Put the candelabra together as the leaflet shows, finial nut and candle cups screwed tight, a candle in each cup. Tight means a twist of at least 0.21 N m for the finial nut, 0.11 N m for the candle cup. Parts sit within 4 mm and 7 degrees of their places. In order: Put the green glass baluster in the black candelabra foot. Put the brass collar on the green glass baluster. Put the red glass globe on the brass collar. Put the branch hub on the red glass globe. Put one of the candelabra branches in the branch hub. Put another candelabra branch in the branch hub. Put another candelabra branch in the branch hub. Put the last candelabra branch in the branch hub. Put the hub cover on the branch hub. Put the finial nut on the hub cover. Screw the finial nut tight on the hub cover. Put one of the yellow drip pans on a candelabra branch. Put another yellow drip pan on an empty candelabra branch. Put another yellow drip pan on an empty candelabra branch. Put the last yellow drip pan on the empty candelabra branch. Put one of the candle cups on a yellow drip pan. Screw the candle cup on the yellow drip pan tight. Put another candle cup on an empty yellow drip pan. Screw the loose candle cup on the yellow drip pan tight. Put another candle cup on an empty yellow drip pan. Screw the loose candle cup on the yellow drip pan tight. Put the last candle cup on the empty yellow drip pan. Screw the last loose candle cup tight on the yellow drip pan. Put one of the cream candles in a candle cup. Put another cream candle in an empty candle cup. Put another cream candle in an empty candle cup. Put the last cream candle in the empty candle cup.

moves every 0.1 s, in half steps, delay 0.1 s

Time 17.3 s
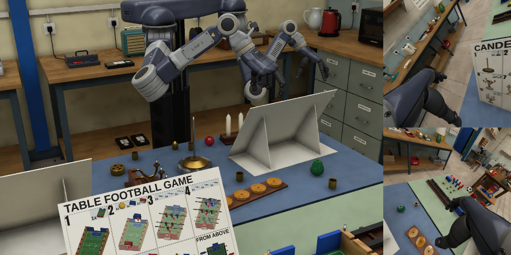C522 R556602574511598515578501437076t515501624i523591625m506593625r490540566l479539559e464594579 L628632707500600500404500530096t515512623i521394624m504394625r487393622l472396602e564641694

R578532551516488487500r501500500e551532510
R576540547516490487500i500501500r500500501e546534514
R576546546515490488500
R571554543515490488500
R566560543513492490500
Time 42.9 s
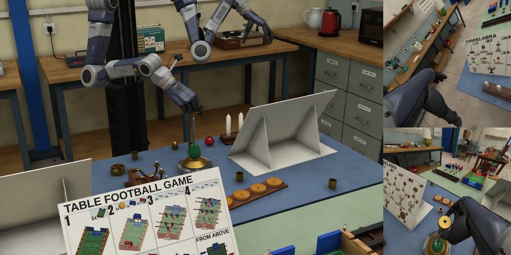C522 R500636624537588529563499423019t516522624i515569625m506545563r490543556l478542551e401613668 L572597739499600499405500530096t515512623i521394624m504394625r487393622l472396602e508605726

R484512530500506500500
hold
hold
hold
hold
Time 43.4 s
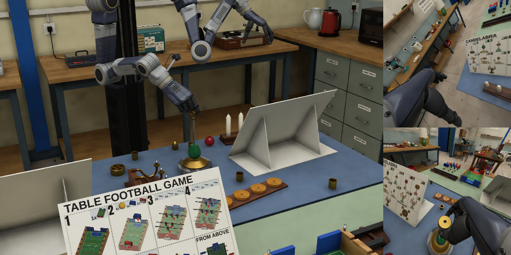C522 R497638628538588528560499420019t516522624i515569625m506545563r490543556l478542551e409615688 L572598739499600499405500530096t515512623i521394624m504394625r487393622l472396602e508605726

hold
hold
R495498504
R495498504
hold
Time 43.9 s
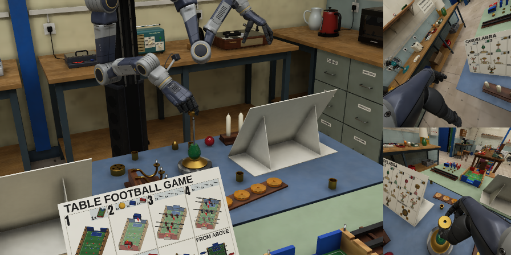C522 R497638628538588528560500420019t516522624i515569625m506545563r490543556l478542551e410615689 L572597739499600499405500530096t515512623i521394624m504394625r487393622l472396602e508605726

hold
hold
R498502501
R497506499
R499508498
R499508498
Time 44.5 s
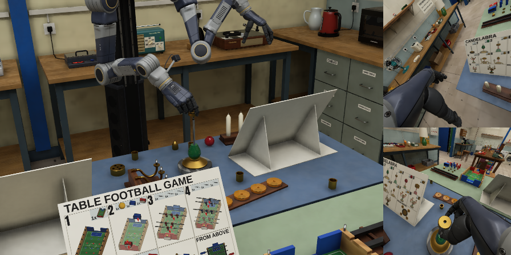C522 R497639628538588528560500420019t516522624i515569625m506545563r490543556l478542551e410615689 L572597739499600499405500530096t515512623i521394624m504394625r487393622l472396602e508605726

R498508501
R498508501t503521495
R499510503
R499510503
hold
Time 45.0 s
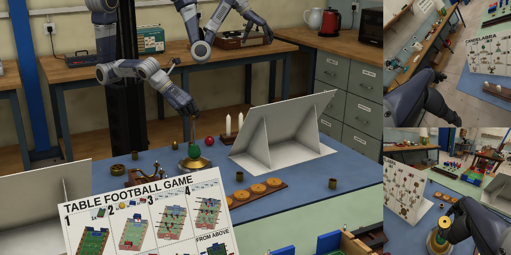C522 R497642628538588528560500420019t517522624i515569625m506545563r490543556l478542551e410615690 L572597739499600499405500530096t515512623i521394624m504394625r487393622l472396602e508605726

R497500503
hold
hold
R499526503
R499556503
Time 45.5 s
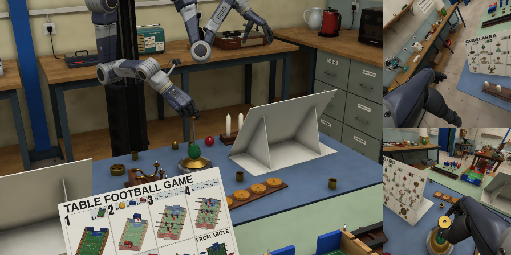C522 R497642628538588528560500420019t518522624i515569625m506545563r490543556l478542551e411615691 L572597739499600499405500530096t515512623i521394624m504394625r487393622l472396602e508605726

R499574503
R499578503e511498513
R499572503t500521494e506500504
R499562503e499500496
R497548503
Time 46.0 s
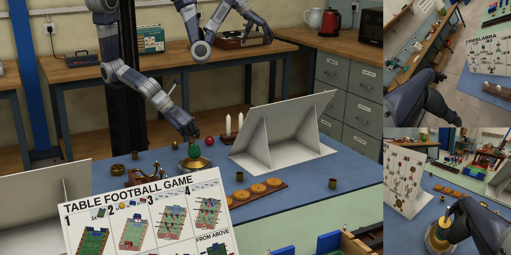C522 R497663628538588528561500420019t517522624i515569625m506545563r490543556l478542551e414615695 L572597739499600499405500530096t515512623i521394624m504394625r487393622l472396602e508605726

R496532501
R496516501
hold
hold
hold
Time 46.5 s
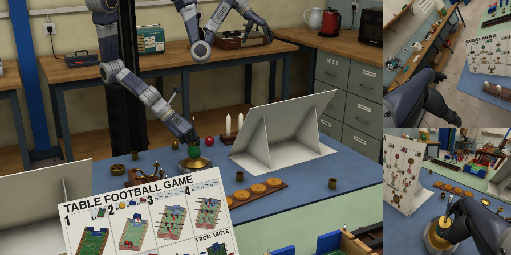C522 R497669628538588528560500420019t516522624i515569625m506545563r490543556l478542551e413615694 L572597739499600499405500530096t515512623i521394624m504394625r487393622l472396602e508605726

Li499500500m500507500r500502500
Li497500500m500533494r500520501l501508504
Li495500500m501555473r501551487l503537506
Li495500500m502550457r502562457l507561486
Lm502527461r502541448l506553460
Lr502514463l504526456
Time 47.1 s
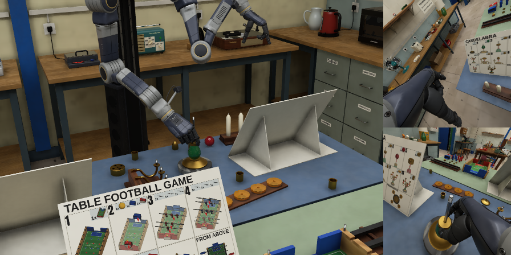C522 R497669628538588528560500420019t516522624i515569625m506545563r490543556l478542551e413615694 L572597739499600499405500530073t515512623i516395624m505453591r489456593l477449599e508605726

Lm500502493r501501487l500503475
Lm500500495l500500492
Lr500499496l501500495
Ll500500496
Rt502517496i503482495 Lt500497501i500508502l500499497
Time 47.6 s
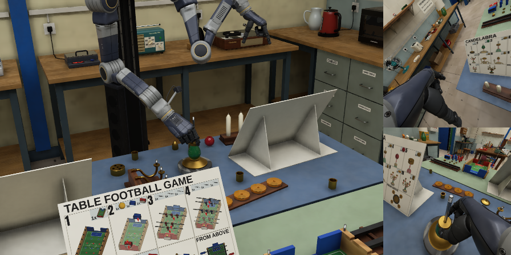C522 R497669628538588528560500420019t517522624i515569625m506545563r490543556l478542551e413615694 L572597739499600499405500530072t515512623i515395624m506456575r490460567l479462561e508605726

Rt500506499i501493499 Lt500489502i500517502
Rt500499500i500501500 Lt500489501i500516501
Rt500498500i500502500 Lt500488500i500510500
Rt500497500i500503500 Lt500490500
Rt500496500i500504500 Lt500498500i500504500
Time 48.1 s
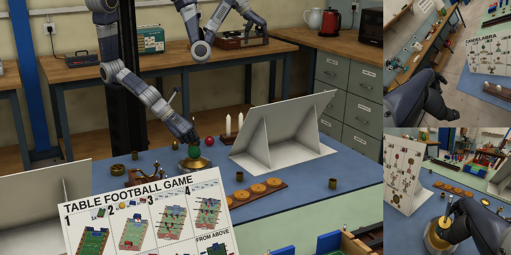C522 R497669628538588528560500420023t517520624i515571626m506545563r490543556l478542551e413615694 L572597739499600499405500530049t515498624i515413625m506456575r490459566l479461560e508605726

Rt499490500i500511500m500499505r500499502l500499501 Lt500492501i501511500m500500498r500500498l500500498
R498500501i500510500m500500506r500498506l501498505 Lt500499500i500501500m500500499r500501500l501500500
Rt499494500m500500506r500499504l500498504 Lt500490500i500506500m500500499r500500499l500500499
Rm500500506r500497504l500500504 Lt500500499i500494500m500500501r500500501l500500501
R497496503m500499505r500498504l501499504 L496498500i500495500
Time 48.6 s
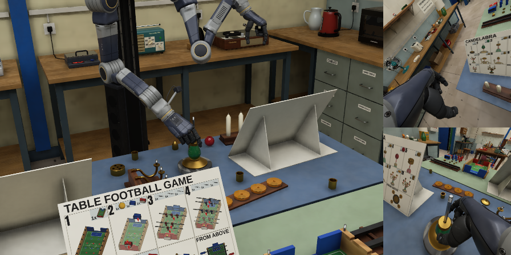C522 R497669628538588528560500420038t515510624i515583626m506544569r490541561l478540555e413615694 L572597739499600499405500530037t515490625i515420626m506456573r490460565l479461559e508605726

R497476503l501499504 L482494488494492502500
R494454502m500500502 L465490471488484502500
R474436495498504505500r500501501 L445502453486480503500
R450430492493508509500r500501501 L432516441484478504500
R431428488492510512500r500501501 L428526436482476503500
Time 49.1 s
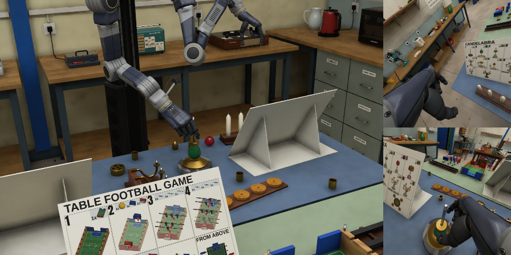C522 R494658627536590526559500419038t515510624i515583626m506543574r490540565l479539559e416614698 L563598730498600491402499518042t515492624i515414626m506456574r490460566l478461560e500607727

R420430488492510514500e527488537 L430534437482478503500
R420434486494510511500r500500501 L434540440484480502500
R421436486494510511500 L437544443484480502500
R423436483494508513500 L439552442483482500500
R420436482494508513500 L439560442485482499500
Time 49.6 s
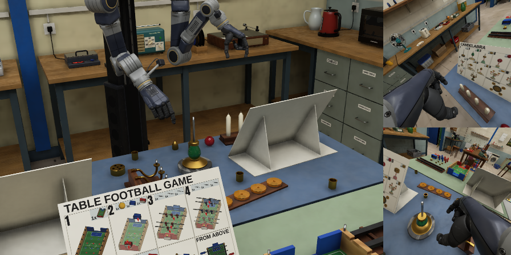C522 R473640623528595516550500414038t515510624i515583626m506544574r490540566l479539559e423611708 L545608713501597476400500498043t515492624i515414626m506456574r490460566l478461560e483615762

R417438481494510513500 L440564444486482501500
R415438481494510511500 L440566444486482501500
R414440484494508511500 L441572448485482499500
R414440484496508512500 L445576453487484499500
R412442485496510512500 L450580459489486498500
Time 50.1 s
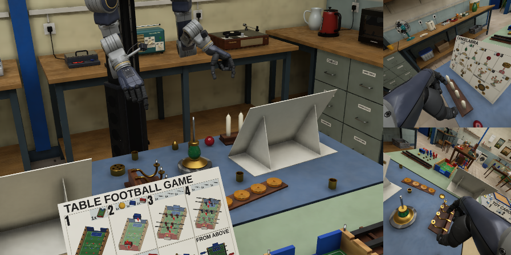C522 R450623617519598508543499410038t515510624i515583626m506544574r490540566l479539559e421612703 L530627697506593464402500482043t515492624i515414626m506456574r490460566l478461560e491611782

R412444485494510513500 L454580460489486498500
R417450485494510513500 L458584463489486500500
R423456485496508512500 L462590468491488499500
R432464486498508511500 L468594474492490497500e504506477
R440470489498508511500 L472594477492490497500e502506473
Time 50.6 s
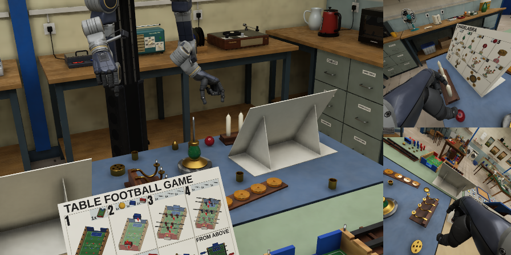C522 R427610612507600502534500406038t515510624i515583626m506544574r490540566l479539559e411615688 L519651687513590458405500470043t515492624i515414626m506456574r490460566l478461560e492612779

R452482493497508510500 L476592483493492498500
R464494497497506510500 L482586488494494500500
R481500501498504507500 L488572492496494500500
R493500503 L492560497
L493548498498498501500
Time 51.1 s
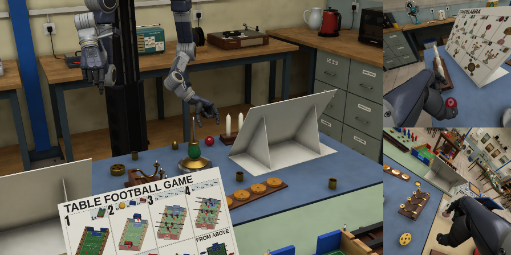C522 R417607610500600500529500404038t515510624i515583626m506544574r490540566l479539559e406615682 L514674682518587454407500464043t515492624i515414626m506456574r490460566l478461560e491614771

L496538500498498501500
L498520501498498501500
hold
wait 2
L499500503
R501498502
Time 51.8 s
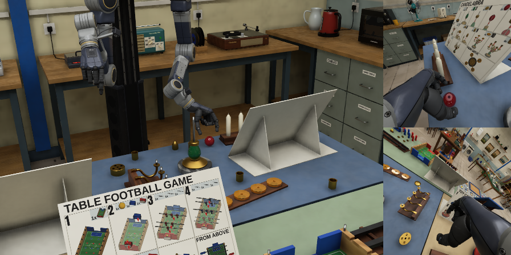C522 R417607610500600500529500404038t515510624i515583626m506544574r490540566l479539559e407615682 L514681681518586453407499462043t515492624i515414626m506456574r490460566l478461560e490614768

hold
R501500502
hold
hold
L501518504
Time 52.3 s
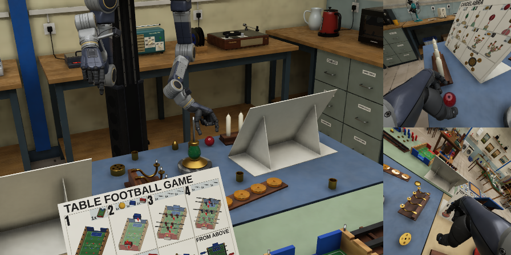C522 R418607610500600500529500404038t515510624i515583626m506544574r490540566l479539559e406615682 L513681681518586453407499462043t515492624i515414626m506456574r490460566l478461560e490615768

L504536505
L504542505
L501538502
L499530503
L499520503
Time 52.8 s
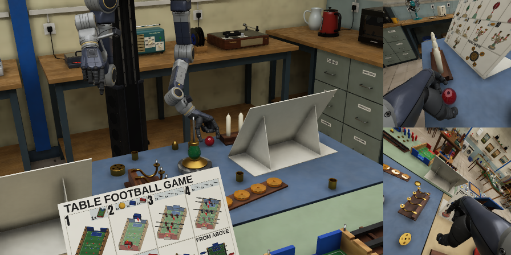C522 R418607610500600500529500404038t515510624i515583626m506544574r490540566l479539559e406615682 L514691682518586453407499462043t515492624i515414626m506456574r490460566l478461560e489615766

L499512503
R500498504
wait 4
L501498502
hold
hold
hold
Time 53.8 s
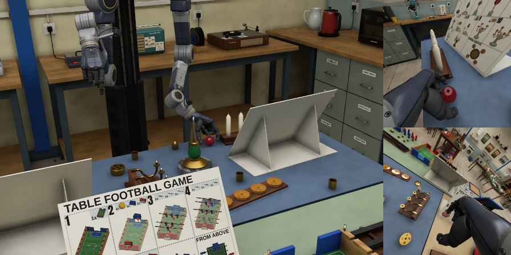C522 R418607610500600500529500404038t515510624i515583626m506544574r490540566l479539559e407615682 L514693682518586453407499462043t515492624i515414626m506456574r490460566l478461560e488615764

L499500503501500497500t500491500i500507500
L500500504t500487500i500511500
Lt500488500i500511500
Lt500490500i500512500
Lt500504500i500506500
Lt500499500i500505499
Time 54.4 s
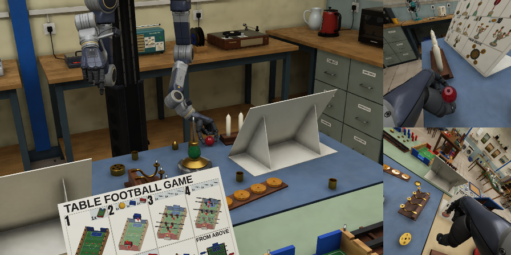C522 R418607610500600500529500404038t515510624i515583626m506544574r490540566l479539559e407615682 L514693682519587454407500462025t515481624i515425626m506456574r490460566l478461560e488615764

Lt501488498i501513497m500500497r500500498l500500498
Lt501477495i502519495r500500497l501500497
Lt502476494i503519494m500500497
L499494503t502475494i503523494m500500497r500500497l501499497
L499472503m500500497r500500497
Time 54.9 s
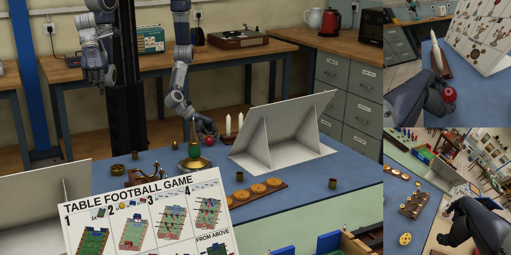C522 R418607610500600500529500404038t515510624i515583626m506544574r490540566l479539559e407615682 L514693682519587454407500462024t515481624i515428625m506456571r490460563l479461557e488615764

L499446503m500500497l500500498
L499422496500504500500m500500497r500500497l500500498
L497404486500506500500
L492400473500510500500m500500497r500499497l500499498
L486402458500514500500
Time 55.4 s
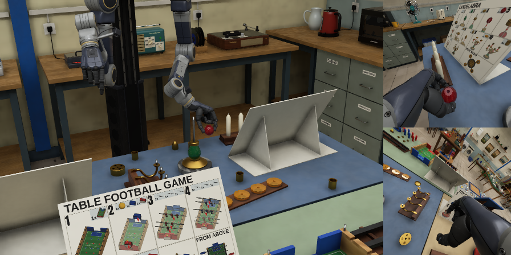C522 R418607610500600500529500404038t515510624i515583626m506544574r490540566l479539559e407615682 L514679681518587453407500464024t515480624i515428626m506456567r490460559l479460554e490614769

L483408445500516500500m500500497l500499498
L481414434499518498500m500499498r499499499
L479420429497520499500
L475426424498520501500
L473434420500520500500r500499499l500499500
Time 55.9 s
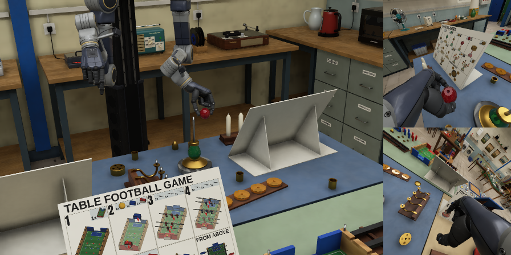C522 R418607610500600500529500404038t515510624i515583626m506544574r490540566l479539559e407615682 L510654666511587452402500478024t515480624i515428626m506455563r490458557l478459551e487615761

L474438416499522498500e469496431
L474448416499522498500
L474456418498522501500
L480468426498520501500
L480480439498518501500
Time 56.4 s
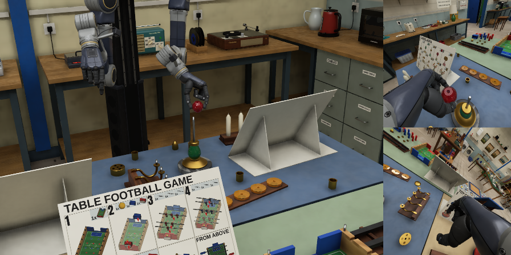C522 R418607610500600500529500404038t515510624i515583626m506544574r490540566l479539559e406615682 L502638643501587451400501498024t515480624i515428626m506455563r490458556l478458551e480614742

L485494456500516500500
L491502471500514500500
L495502487
hold
hold
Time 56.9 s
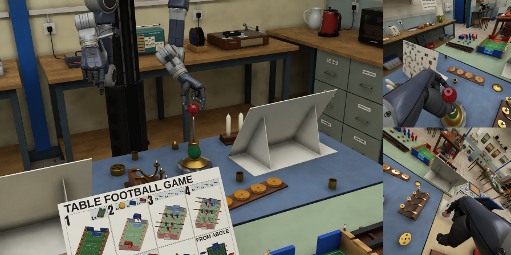C522 R418607610500600500529500404038t515510624i515583626m506544574r490540566l479539559e407615682 L498635629494587451401500513024t515480624i515428626m506455563r490458556l478458551e478611734

hold
hold
L501500502
L501504502
L499508503
L500510504
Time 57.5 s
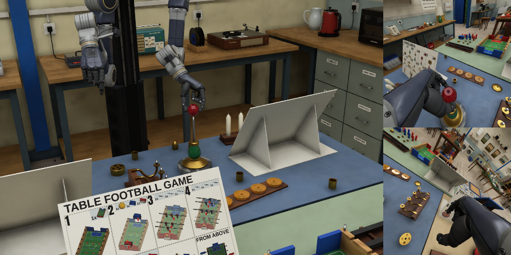C522 R418607610500600500529500404038t515510624i515583626m506544574r490540566l479539559e407615682 L498636629493587451401500513024t515480624i515428626m506455563r490458556l478458551e478611734

L500508504
L500508504
L499510503
L499510503
L500506504
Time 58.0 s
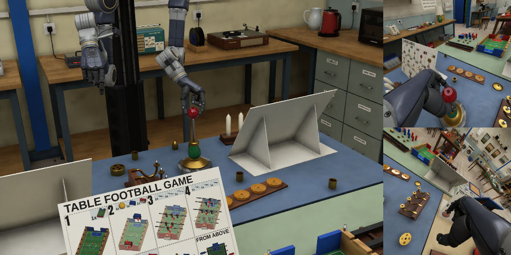C522 R418607610500600500529500404038t515510624i515583626m506544574r490540566l479539559e407615682 L498639629494587451401500513024t515480624i515428626m506455563r490458556l478458551e478611735

hold
hold
L499522503
L499548503
L500566504
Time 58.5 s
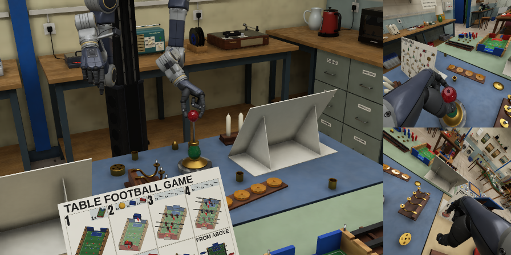C522 R418607610500600500529500404038t515510624i515583626m506544574r490540566l479539559e407615682 L498643629494587451401500513024t515480624i515428626m506455563r490457556l478458551e478612736

L500568504
L499562503
L499550503
L499538503
L500528504
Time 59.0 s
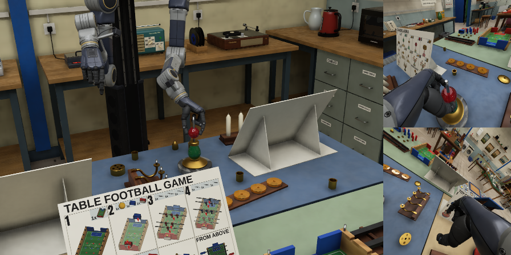C522 R418607610500600500529500404038t515510624i515583626m506544574r490540566l479539559e407615682 L498659629494587451401500513024t515480624i515428626m506455563r490457556l478458551e479612737

L500514504
hold
L499498503
hold
Rt500496500i500505500 Lt501482496i502518496
Rt500490500i500511500 Lt500494499i500506499
Rt500491500i500509500 Lt500501500i500499500
